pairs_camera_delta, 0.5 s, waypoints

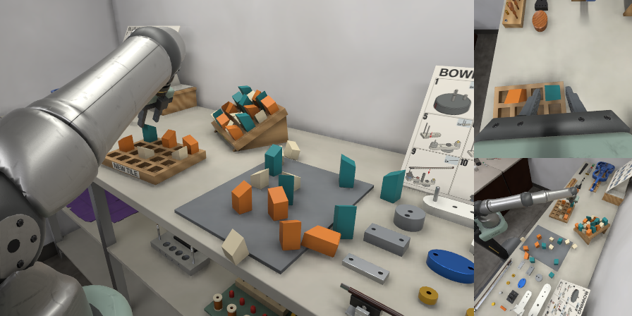R -280 -120 1050, -36 68 64, 60 -36 72, 50. Base. Camera 406, -4 -91 -41

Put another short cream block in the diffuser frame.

position x=+78 y=-16 z=-44 rotation rx=-7.2 ry=+9.9 rz=+2.3 grip=+2 | base forward=+0 left=+0 turn_left=+0.0
